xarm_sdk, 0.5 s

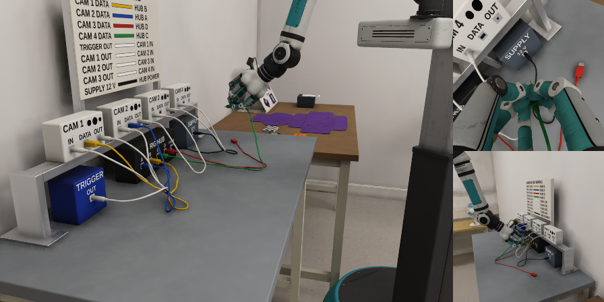R 393 544 174, 64 41 -65, -54 -35 -76, 14, tips 0 -9 142, 7 -1 140, 14 10 143, -15 10 143, -6 0 140. Base. Camera -789 1200 401, 84 -45 -29, -47 -88 0
arm.set_servo_cartesian([393.4, 543.7, 173.6, -130.2, 0.0, -57.4])
arm.set_gripper_position(73)
arm.move_thumb(0.0, -9.1, 142.0)
arm.move_index(7.5, -0.7, 140.5)
arm.move_middle(13.6, 10.1, 142.8)
arm.move_ring(-15.2, 10.4, 143.1)
arm.move_little(-6.5, -0.1, 140.0)
base.move(0.0, 0.0, 0.0)

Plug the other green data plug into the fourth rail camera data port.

arm.set_servo_cartesian([468.4, 624.3, 174.2, -127.1, 0.3, -45.3])
arm.set_gripper_position(0)
arm.move_thumb(0.0, -2.7, 137.8)
arm.move_index(-2.3, 1.1, 133.8)
arm.move_middle(1.6, 1.9, 134.7)
arm.move_ring(-1.1, 2.0, 134.3)
arm.move_little(2.6, 1.1, 134.5)
